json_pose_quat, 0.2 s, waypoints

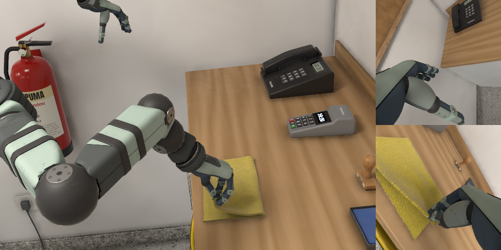R 346 -497 51, -4 1 -100, 83 -55 -4, 0, tips 11 36 104, 18 40 105, 3 42 105, -10 39 102. L 534 24 267, 0 0 -100, -100 0 0, 81, tips 13 10 103, 18 -89 104, 3 -89 105, -11 -90 102. Camera -231 -1049 686, 59 63 -49, 68 -72 -10
{"right": {"position": [0.346, -0.497, 0.051], "rotation": [0.015, -0.880, -0.475, 0.014], "gripper": 0.000, "thumb": [0.011, 0.036, 0.104], "index": [0.018, 0.040, 0.105], "middle": [0.003, 0.042, 0.105], "ring": [-0.010, 0.039, 0.102]}, "left": {"position": [0.534, 0.024, 0.267], "rotation": [0.000, 0.707, -0.707, -0.002], "gripper": 0.081, "thumb": [0.013, 0.010, 0.103], "index": [0.018, -0.089, 0.104], "middle": [0.003, -0.089, 0.105], "ring": [-0.011, -0.090, 0.102]}}

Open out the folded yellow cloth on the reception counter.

{"right": {"position": [0.371, -0.527, 0.067], "thumb": [0.020, 0.075, 0.076], "index": [0.015, 0.016, 0.089], "middle": [0.004, 0.029, 0.097]}, "left": {"rotation": [0.000, 0.707, -0.707, -0.001]}}
